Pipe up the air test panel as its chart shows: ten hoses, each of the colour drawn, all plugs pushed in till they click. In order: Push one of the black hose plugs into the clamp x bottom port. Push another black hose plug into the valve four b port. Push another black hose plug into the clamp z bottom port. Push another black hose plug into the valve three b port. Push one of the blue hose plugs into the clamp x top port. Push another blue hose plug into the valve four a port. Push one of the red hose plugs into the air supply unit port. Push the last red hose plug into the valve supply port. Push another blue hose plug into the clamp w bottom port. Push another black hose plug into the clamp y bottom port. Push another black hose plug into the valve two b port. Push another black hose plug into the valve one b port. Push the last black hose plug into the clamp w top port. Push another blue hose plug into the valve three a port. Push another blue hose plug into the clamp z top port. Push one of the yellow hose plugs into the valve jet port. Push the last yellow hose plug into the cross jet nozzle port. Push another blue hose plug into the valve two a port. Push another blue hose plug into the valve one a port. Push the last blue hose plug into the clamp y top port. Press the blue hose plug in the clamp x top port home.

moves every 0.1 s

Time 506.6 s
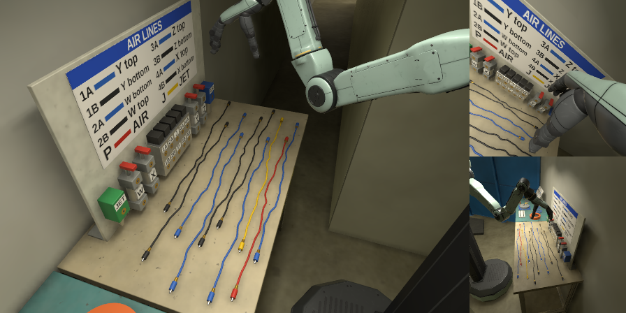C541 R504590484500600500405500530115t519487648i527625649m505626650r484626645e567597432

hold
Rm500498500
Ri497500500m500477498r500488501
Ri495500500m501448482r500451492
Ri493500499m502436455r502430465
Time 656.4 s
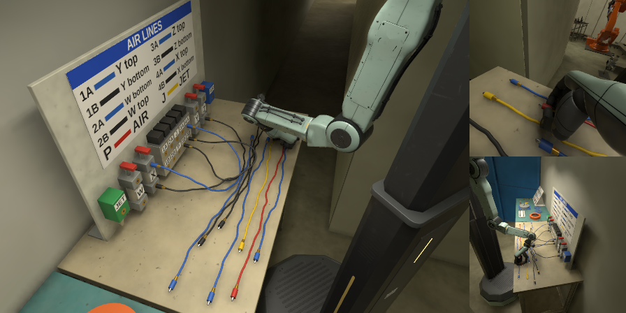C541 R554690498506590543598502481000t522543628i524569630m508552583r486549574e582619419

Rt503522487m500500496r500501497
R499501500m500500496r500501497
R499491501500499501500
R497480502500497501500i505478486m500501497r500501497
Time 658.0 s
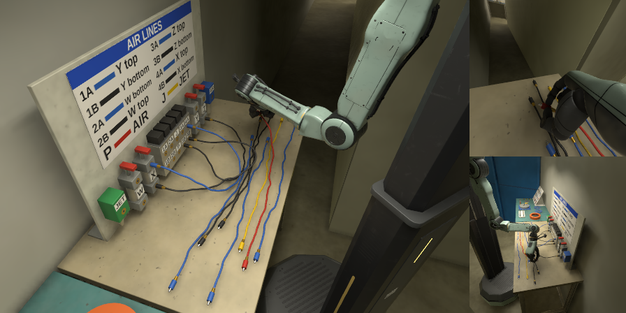C541 R527670516480593532587501550000t522544629i525569631m508554575r486552567e579619422

R482492516499483499500
R480492517500483500500
R480493517500483500500
R480492517500483499500
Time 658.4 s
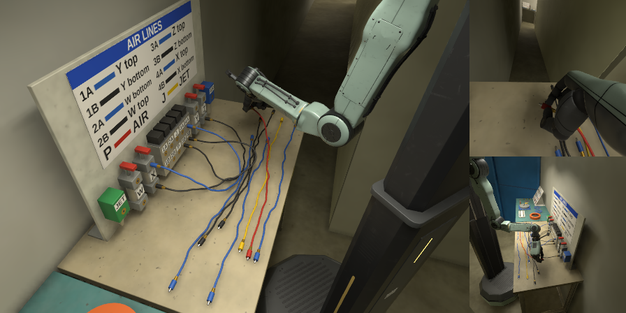C541 R518666523474593525570501571000t522544629i525569631m508554575r486552567e577618425

R480491517500483499500
R480492516499483499500
R479493515499483499500
R477493516500483499500
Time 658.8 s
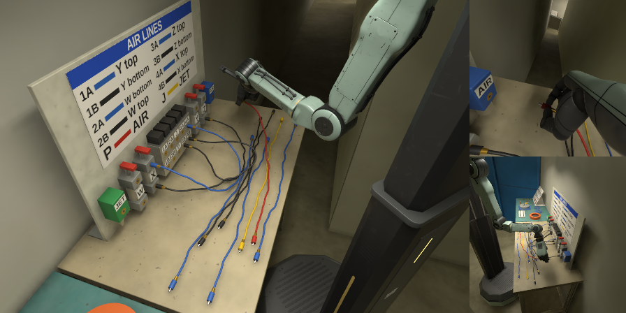C541 R509663530471594516549500587000t522544629i525569631m508554575r486552567e573617430

R472499517500484499500
R468505518500486500500
R472510514500491500500
R480512509
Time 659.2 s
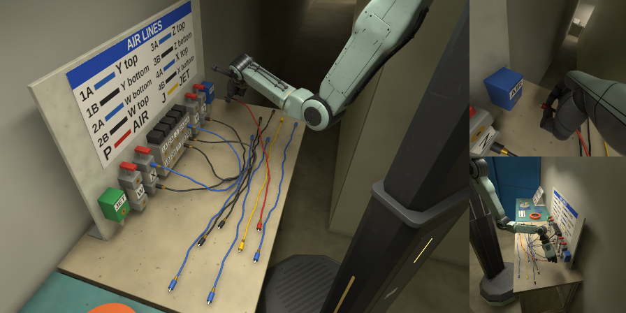C541 R496665536470595510531500595000t522544629i525569631m508554575r486552567e567614438

R489508504
R497503500
Rt504521487i504480486
Rt503517490i503483489m500500499
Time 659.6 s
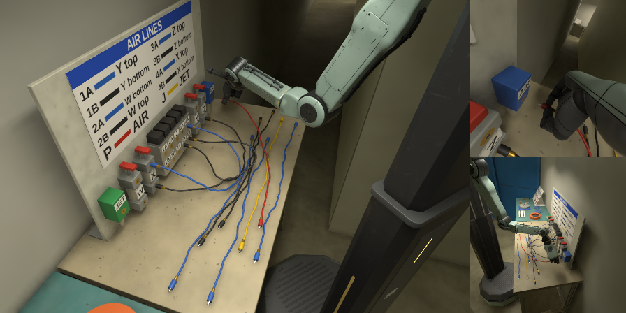C541 R493667537469595510530500595000t522544629i525569631m508554575r486552567e565613439

Rt502513493i502487492m500500498r500501499
R500500500t502510495i502489494m500500499r500500499
hold
Ri502489494m500500501r500499501
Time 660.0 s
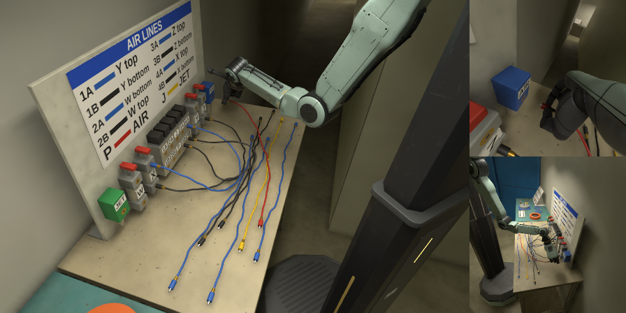C541 R493667537469595510530500595000t523543629i526569631m508554574r486552566e565613439

hold
hold
hold
R492498501500501499500
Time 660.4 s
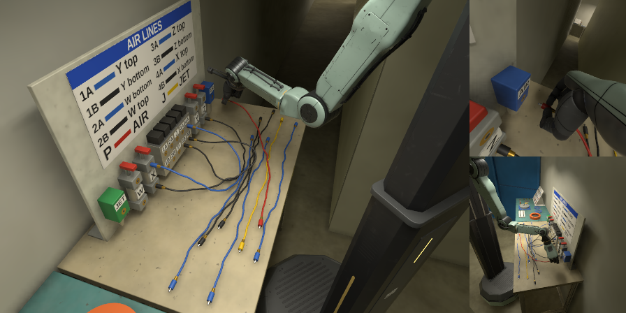C541 R493667537469595510530500595000t523543629i524569631m508554575r486552567e565613439

R485495501499503497500
R483495502499503497500t501512493i502488493m500500501
R485497503500502498500
R488499503t501511494i502489494
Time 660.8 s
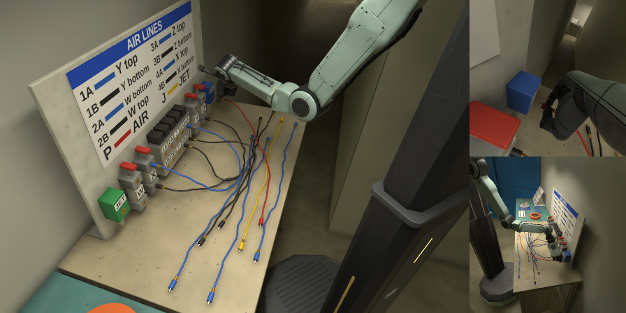C541 R487665538473596510534500594000t522543629i524569631m508554576r486552567e558610443

R492499503
R494499502
R494498502
R496500501
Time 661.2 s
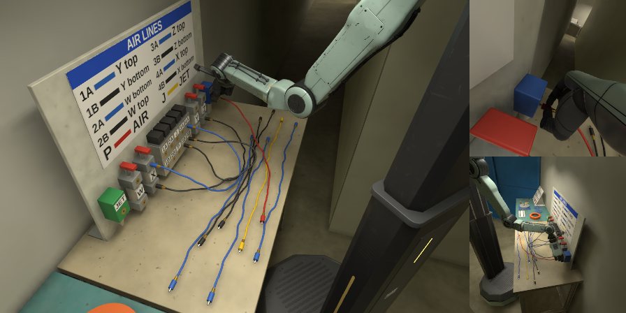C541 R484665539473596510534499594000t522543629i524569631m508554576r486552567e555609445

Rt503513493i503487492
Rt503516492i503485491
Rt503518490i503483489
Rt503520489i503481488
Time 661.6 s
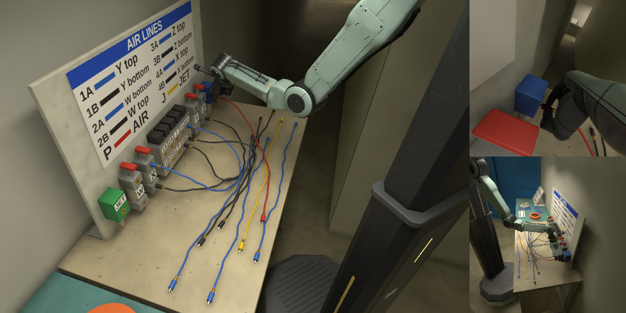C541 R484665539473596510534499594000t522543629i525569631m508554576r486552567e555609445

R498499501t504523486i504478485
R495498501500502500500
R493498501500505499500
R491498503499506499500
